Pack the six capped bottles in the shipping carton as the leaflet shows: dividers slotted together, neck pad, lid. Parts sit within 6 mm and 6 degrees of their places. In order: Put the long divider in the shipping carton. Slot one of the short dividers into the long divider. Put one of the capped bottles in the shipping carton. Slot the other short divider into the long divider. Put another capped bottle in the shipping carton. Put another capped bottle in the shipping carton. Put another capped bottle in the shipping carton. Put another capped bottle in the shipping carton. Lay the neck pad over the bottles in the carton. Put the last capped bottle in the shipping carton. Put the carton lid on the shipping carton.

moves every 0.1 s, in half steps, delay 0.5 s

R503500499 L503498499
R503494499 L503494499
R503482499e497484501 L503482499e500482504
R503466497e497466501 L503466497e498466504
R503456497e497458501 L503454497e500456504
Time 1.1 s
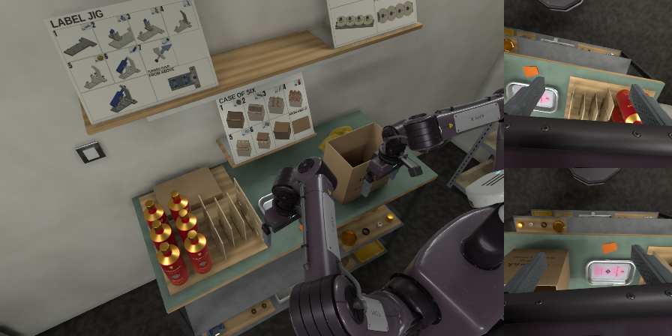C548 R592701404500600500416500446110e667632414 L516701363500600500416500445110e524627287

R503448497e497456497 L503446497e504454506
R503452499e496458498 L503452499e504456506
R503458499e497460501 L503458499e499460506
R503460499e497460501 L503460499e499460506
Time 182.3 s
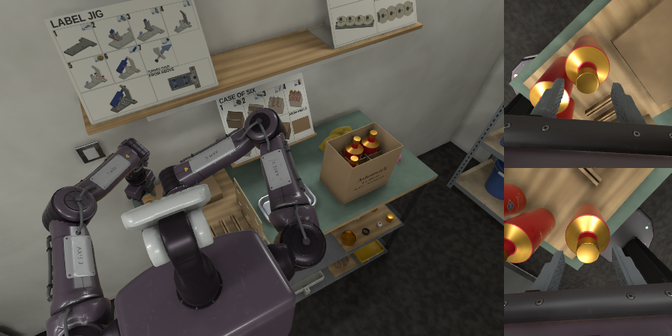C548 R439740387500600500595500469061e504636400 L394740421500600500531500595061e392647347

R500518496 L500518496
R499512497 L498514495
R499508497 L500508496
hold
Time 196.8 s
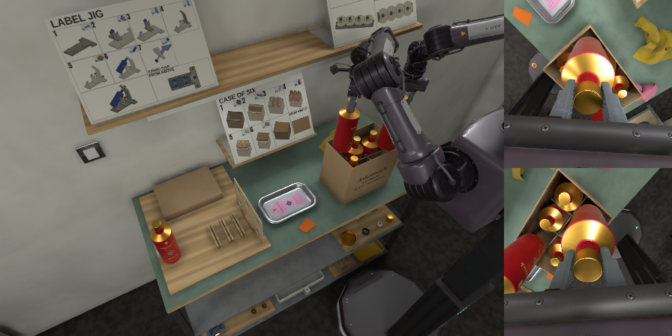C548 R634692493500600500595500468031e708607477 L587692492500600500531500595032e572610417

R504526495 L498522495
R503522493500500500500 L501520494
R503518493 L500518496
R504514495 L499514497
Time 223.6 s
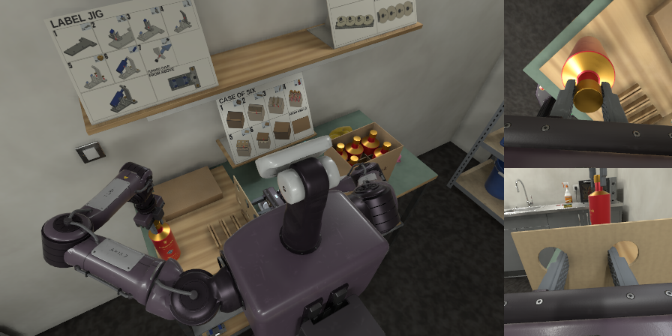C548 R488766427411500455455500589049e589703412 L405746398500600500531500595032e398647330

R503486497 L503486497
R501490498 L503488497
hold
hold
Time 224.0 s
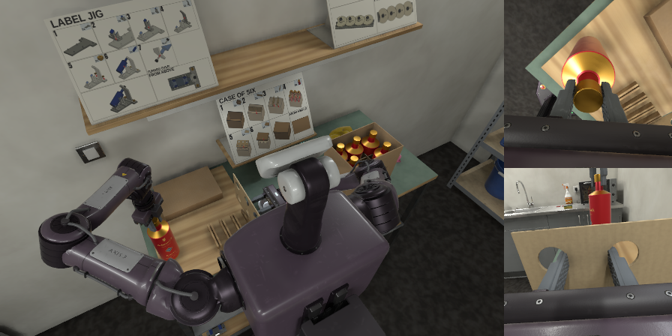C548 R488762427411500455455500589049e591700413 L405742398500600500531500595032e398645329

hold
R503496497503500499500 L502492496
R505492498504500495500 L503486497
R504486500504500491500 L503480499
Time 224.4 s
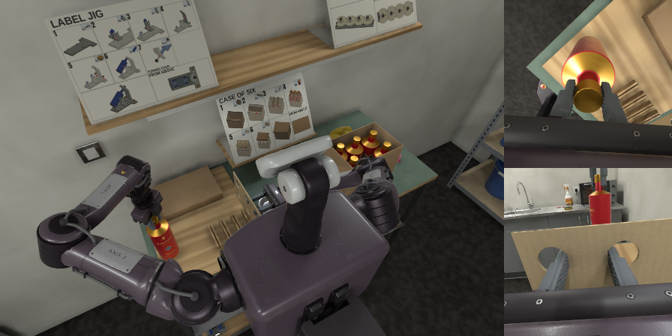C548 R488760427411500455455500589049e593698414 L405740398500600500531500595032e398644328

R506480501505500487500 L503474499
R509476499509498484500 L503468499
R511470500510498481500 L503462497
R513464501512500477500 L503456497
R515462500514500473500 L505452498
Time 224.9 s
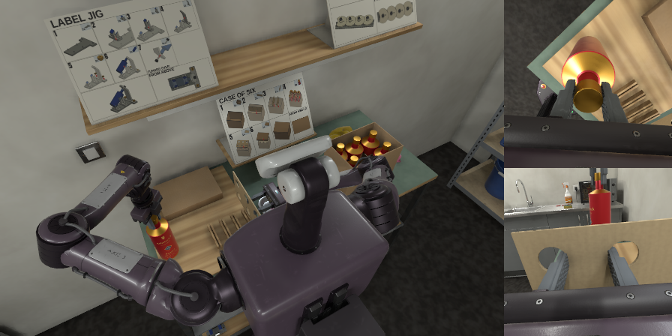C548 R488759427411502455455500589049e593697414 L405739398500600500531500595032e398644328

R514462502514500473500 L509452499e510478507
R514462504514500473500 L513454499e514470508
R514464504512500472500 L515454500e517464507
R515466506512502472500 L518454499
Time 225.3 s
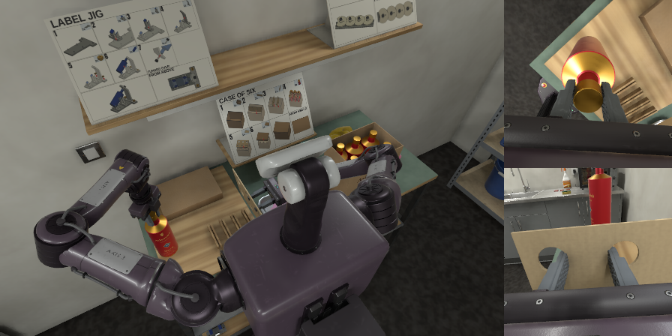C548 R489754428412516455455500589049e598686418 L405733398500600500531500595032e398642327

R517472507512504472500 L521456496e515470506
R514474508510506472500 L523458497e517466505
R513480510508508471500 L523458497
R514484513507510473500 L521458496e519470506
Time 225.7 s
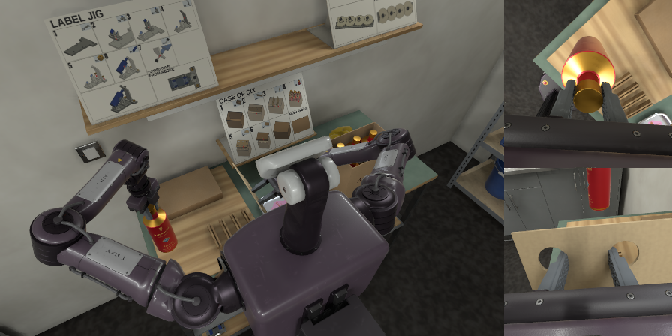C548 R493745429418540459456500590049e605669419 L407722399500600499531500595032e400634326

R514484513509510473500 L522458499e524464506
R514486513510510472500 L525458498
R515486511508510471500 L525458498e521470507
R516486509508510471500 L525458498e524464504
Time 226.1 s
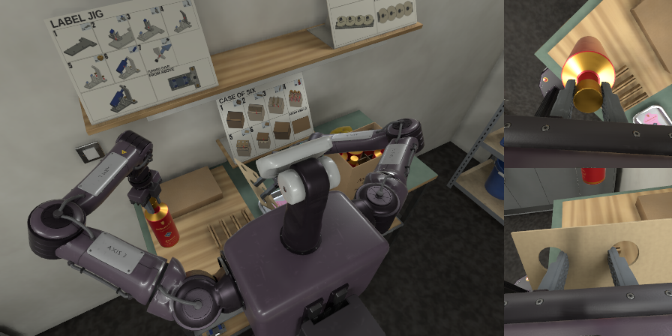C548 R496739431428560467459502591049e607660418 L412714399500600500531500595032e403628326

R515484511510510472500 L524458495
R515484511510512472500 L525458493
R517482511508512471500 L525458498e524472506
R517482511508512471500 L524458499e531464504
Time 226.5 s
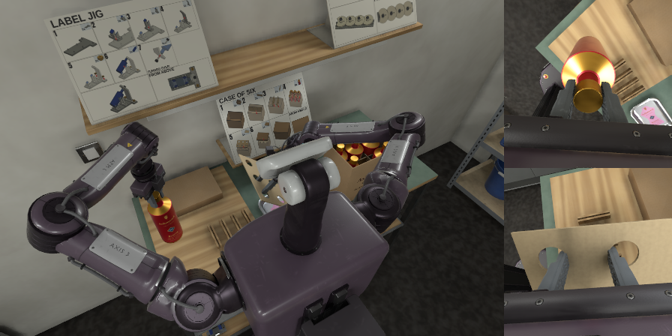C548 R498737435438575476467503594049e606656418 L416706399500600499531500595032e406623326

R516484513508512471500 L522458499
R515486511506514475500 L522460499
R511488509505516478500 L526464500e527476507
R509490508503520482500 L529468499e533470505
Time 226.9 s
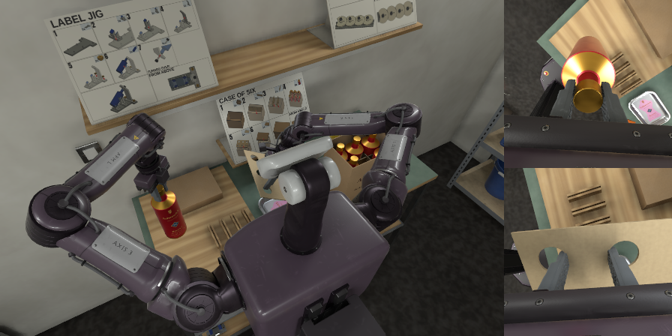C548 R502734438454588486476503597049e601650420 L421698398500600500531500595032e410617325

R510492507502524486500 L531472498
R508494506500526489500 L532478501
R505498509499528493500 L535484504
R502500510498530495500 L537488505
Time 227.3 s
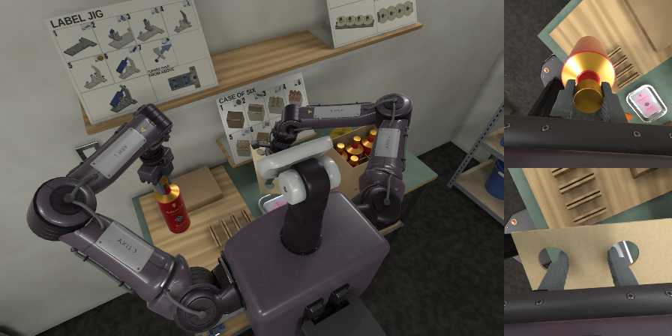C548 R505731441473596495486502599049e593644423 L426690399500600499531501595032e414611325

R503500508500530496500 L539492506
R503500508500532496500 L539494506e521494522
R504498506497532497500 L539494506
R504496506497530497500 L539492506
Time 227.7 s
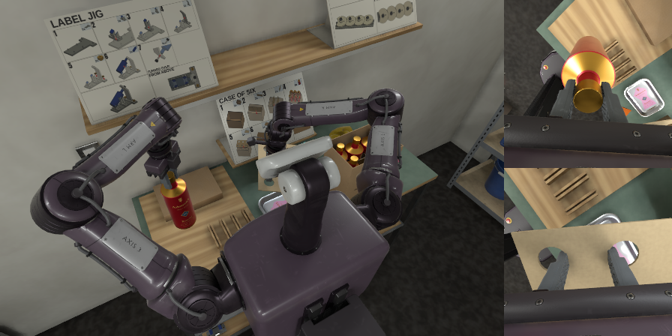C548 R507729443484599500504501600049e587641424 L433684400500600500531500595032e419606325

R504498506500530496500 L540492504
R504500506500532496500 L540494504
R502498505497532497500e481496503 L540494504e527490518
R502498505497532497500 L539492506e534482512
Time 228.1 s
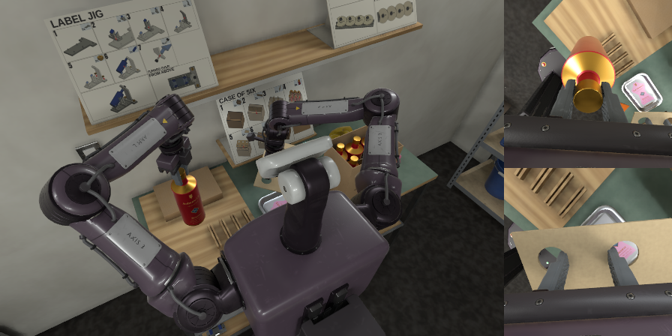C548 R507730446489599502531502595049e584642425 L442683402500600499531500595032e423605329

R504498506498530495500e478492501 L537492505
R503498508498530495500e476486501 L538492503
R501496507500532496500 L540492504
R500498504500532496500 L539492506
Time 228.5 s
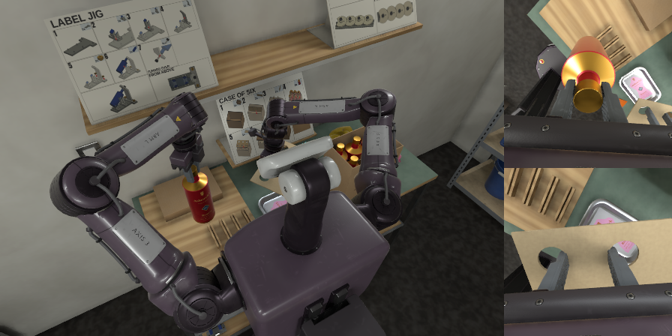C548 R508729448492600503550502586049e583642425 L450683404500600500531500595032e425605332

R500500504497528497500e478494501 L535494504
R500498504497524497500e477484499 L532494503
R503496503499522497500 L526492500
R502496501501518498500 L520492500
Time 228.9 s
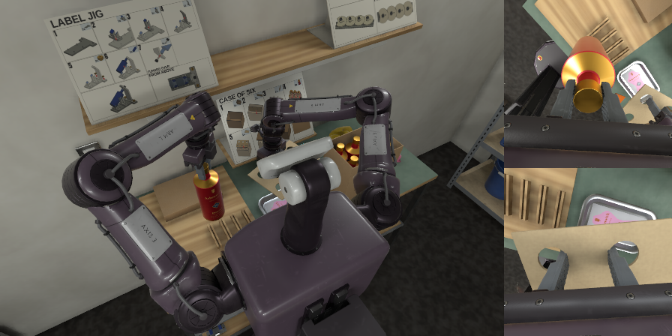C548 R509729451496600502572502569049e578640425 L459682406500600500531500595032e432602335

R501498498501510498500 L513494499
R501498498501506498500 L510494498
hold
R499498497
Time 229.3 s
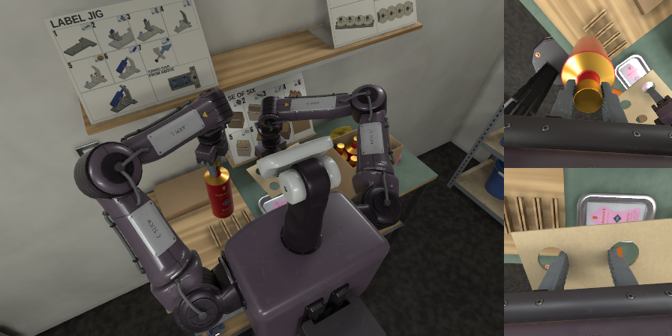C548 R509730452499600501584501554049e576638425 L466682408500600500531500595032e434602338

R499498497500500500500
R500498496
hold
L500496496
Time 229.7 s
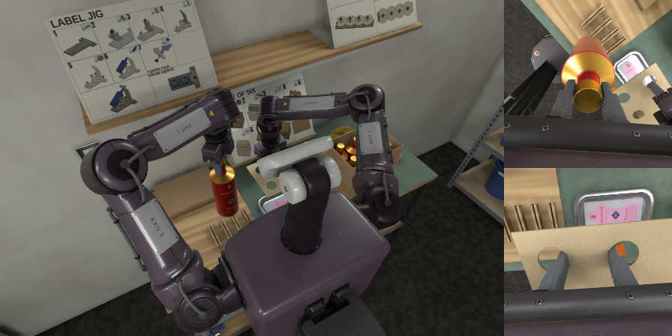C548 R509729453500600501589499546049e575638425 L470681409500600500531500595032e436602339

R500498496
R498498495 L499498493
hold
L500496496
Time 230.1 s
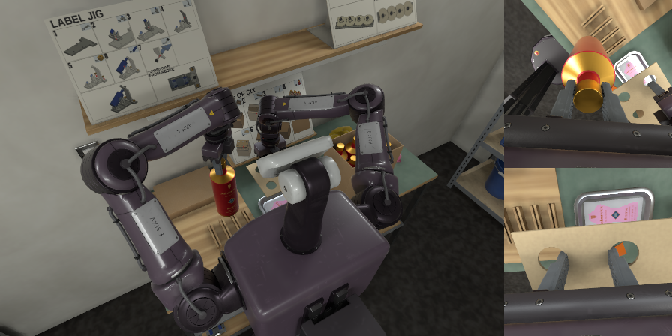C548 R509729453500600501589499545049e575638425 L470681409500600500531500595032e436602339

hold
hold
B500499500
B500495500
B500490500
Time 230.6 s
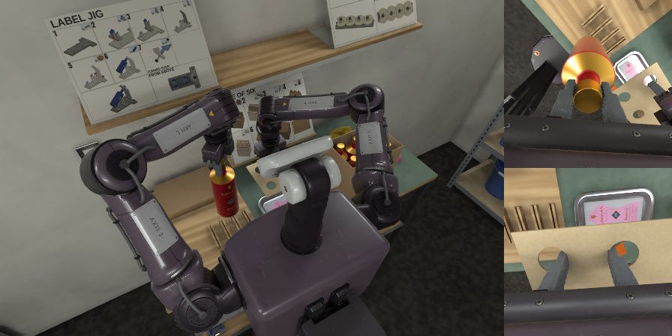C548 R509729453500600501589499545049e575638425 L470681409500600500531500595032e436602339

B500485500
R507498499 B500481500
B500476500
B500471500
B500466500
